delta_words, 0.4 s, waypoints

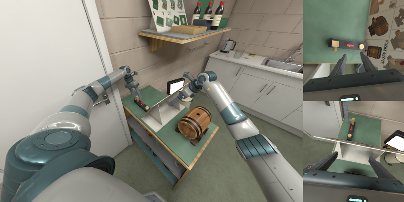R 170 469 544, -40 84 37, 69 1 73, 128. L -124 586 705, 31 94 -11, 81 -33 -48, 56. Base. Camera 738, 0 67 75, 100 0 0

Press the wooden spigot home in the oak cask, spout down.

R right 0 L left 15 down 28 away 79 tipaway 10 cw 17 tipleft 16 B500500500
